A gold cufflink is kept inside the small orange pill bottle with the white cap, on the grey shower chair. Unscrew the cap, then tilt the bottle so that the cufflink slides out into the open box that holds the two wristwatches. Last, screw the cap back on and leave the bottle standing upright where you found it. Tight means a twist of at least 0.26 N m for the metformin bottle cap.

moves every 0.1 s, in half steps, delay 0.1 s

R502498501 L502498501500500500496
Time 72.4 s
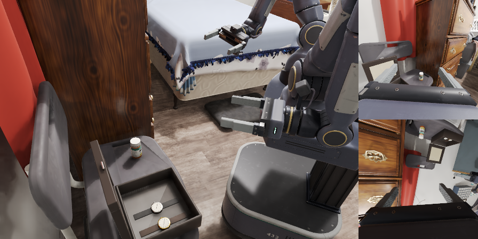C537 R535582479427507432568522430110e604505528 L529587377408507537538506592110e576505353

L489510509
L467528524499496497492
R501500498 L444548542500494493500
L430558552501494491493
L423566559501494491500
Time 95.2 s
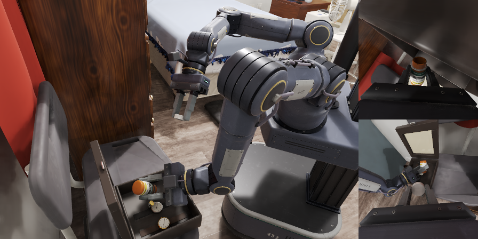C537 R500607393474573436427529562034e547566503 L472648361407536508515556419037e531549343

L500492481580466481500e540480471
L502484482580466483500e547478469
L505476482584462486500e549478470
R502498501 L506476487583462490500e545484472
L512478496583462490500e545490472
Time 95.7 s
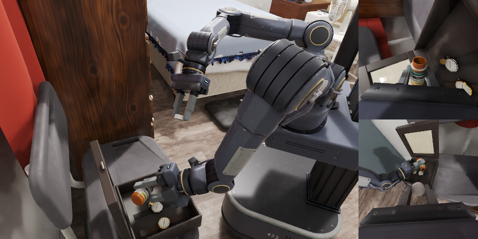C537 R500607394474573436427529562034e547567503 L473644356410544508542589484037e542543336

L526470519582470492500e549488473
L543456547581478493500e555480474
R501504498498502503500 L559444575570492496500
R499510494494504506500 L565438591559504498500
R498516489493506507500 L559438592545510501500
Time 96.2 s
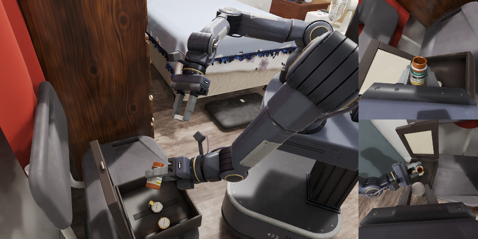C537 R500609393472571435427529562034e547567503 L484633369412541523547575546037e555537331

R496518488490506508500 L550444581535510501500
R497516486490504508500 L538452563521508502500e518478505
R498514489490502508500 L525458545511504502500e513476509
R500508493 L515474524e507484507
hold
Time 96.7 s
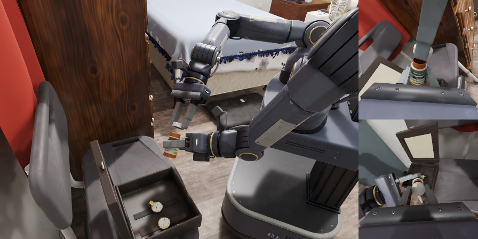C537 R499613390466564431428529562034e547570503 L492622383413535534549567557037e560531333

L502498501500500500500
hold
R503498499
R502500497
R502502494
R500504493
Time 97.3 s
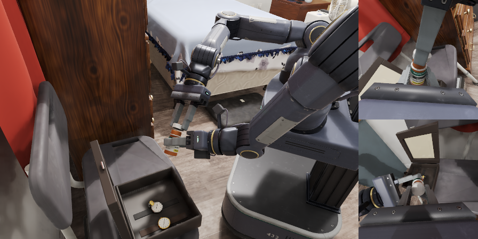C537 R499613389466564431428529563034e547571503 L492622384413535534549566557037e560531333

R500504493
R497500493503500499500
R496498495507498497500
R498498496511496491500
R502502497516494487500
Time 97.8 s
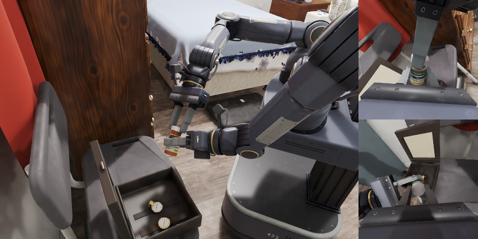C537 R498614387469568434428529563034e546570499 L492622383413535534549566557037e560531333

R502502497511496491500
R502504497
hold
hold
R503498499492520483500
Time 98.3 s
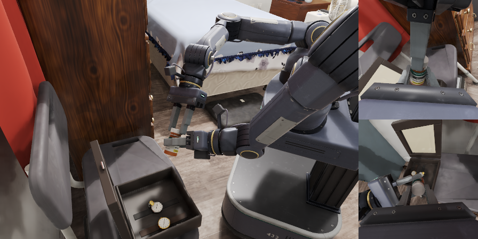C537 R498615387474573437429530564034e546570495 L492622383413535534549567556037e560531333

R503498499485542464500
R501498498477560447500
R501498498474572437500
R503500499471582431500
R503498499470582430500
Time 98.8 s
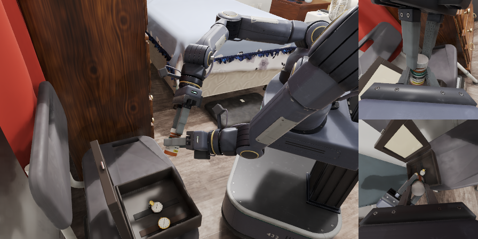C537 R498615387474573437490563577034e546568495 L492622383413535534549566557037e560531333

R503500499470582430500
R501498498471582428500
R503498499471582428500e499498494
R503498499471582428500
R503500499470582430500
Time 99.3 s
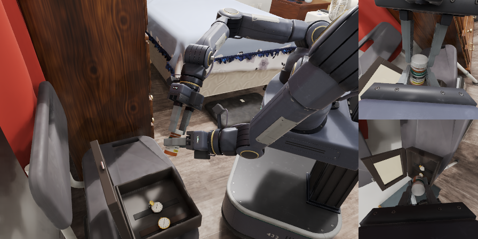C537 R498615387474573437581552527034e546566495 L492622383413535534549566557037e560531332

R503500499470582430500
R503498499471582428500
R503498499471580428500
R501498498472580429500
R503498499471582428500
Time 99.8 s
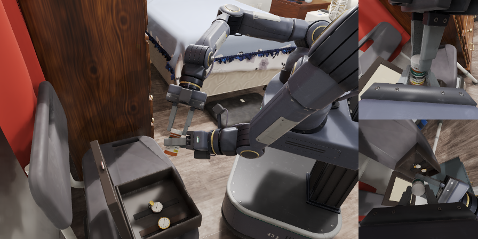C537 R498615387474573437592499460034e547562494 L492622383413536534549566557037e560531333

R503498499469584427500
R503498499470582430500
R503498499471580428500
R503498499470580430500
R503498499470580430500
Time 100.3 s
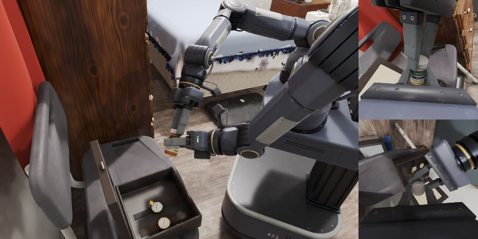C537 R498615386473573437513438423034e548557492 L492622383413535534549567556037e560531333

R503498499471578431500
R501498498474570437500
R503498499477562447500
R503498499481548459500
R503498499486534470500
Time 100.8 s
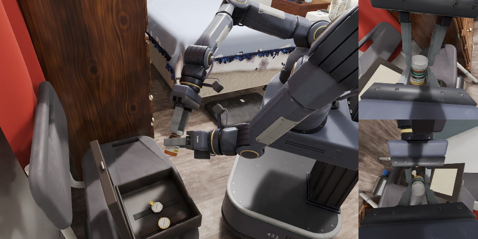C537 R498615386473573437449434445034e549552490 L493622383413536534550566556037e560531333

R501498498492518483500
R500498500
R500498500498502499500
R502498501498502499500
hold
